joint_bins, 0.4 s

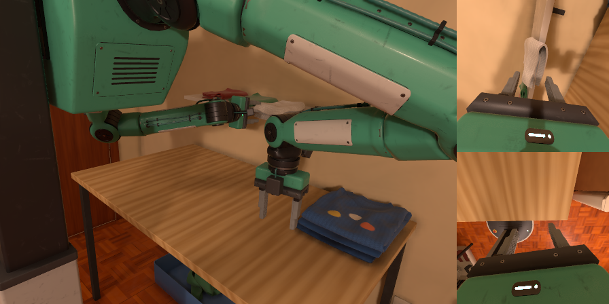R joints 37 66 -82 133 45 -76 62, 314 -276 222, 1 -1 -100, 17 -99 1, 66. L joints 22 20 -48 103 -44 -54 -20, 673 90 371, 100 0 -9, -9 1 -100, 55. Torso joints 879. Base. Camera -223 -611 584, 69 65 -32, 69 -72 4

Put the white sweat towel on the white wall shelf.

128 128 128 128 128 128 128 153 127 126 129 122 115 135 139 182 128 128 128 128
